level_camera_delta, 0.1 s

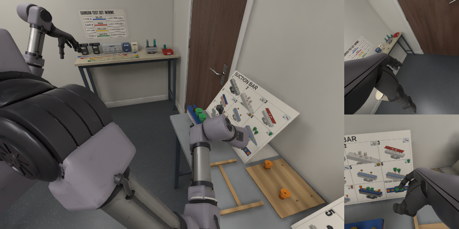R 258 489 479, 3 80 61, 99 6 -13, 26, tips 15 18 124, 23 74 125, 5 44 74, -11 40 66, -27 38 60. L -555 277 895, 0 100 0, -35 0 -94, 96, tips 15 12 123, 26 -105 124, 5 -106 125, -16 -106 122, -40 -102 103. Base. Camera 623, 0 62 79, 100 -1 0

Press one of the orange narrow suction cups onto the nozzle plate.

R528512467497518501501t500500500i500501500m500500500r500500499l500500500 L500500500500500500500 B500500500
